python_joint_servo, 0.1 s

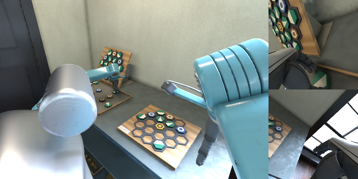R joints 155 59 -65 107 99 -115 50, 482 -297 296, 0 0 -100, 100 0 0, 96, tips 15 -12 123, 21 106 124, 4 106 125. L joints 117 65 -78 88 52 -102 84, 642 511 38, 0 0 -100, -36 -93 0, 50, tips 15 -14 124, 21 -80 125, 4 -80 125. Torso joints 31. Base. Camera 199 -374 550, 51 73 -46, 83 -56 3
right.servo_j([2.698, 1.033, -1.126, 1.870, 1.733, -2.012, 0.877])
right.gripper.move(0.096)
right.move_thumb(0.015, -0.012, 0.123)
right.move_index(0.021, 0.106, 0.124)
right.move_middle(0.004, 0.106, 0.125)
left.servo_j([2.038, 1.131, -1.359, 1.544, 0.908, -1.774, 1.470])
left.gripper.move(0.050)
left.move_thumb(0.015, -0.014, 0.124)
left.move_index(0.021, -0.080, 0.125)
left.move_middle(0.004, -0.080, 0.125)
torso.move(0.031)
base.move(0.000, 0.000, 0.000)

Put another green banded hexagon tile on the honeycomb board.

left.servo_j([2.027, 1.135, -1.361, 1.553, 0.906, -1.768, 1.482])
left.gripper.move(0.051)
left.move_thumb(0.016, -0.014, 0.124)
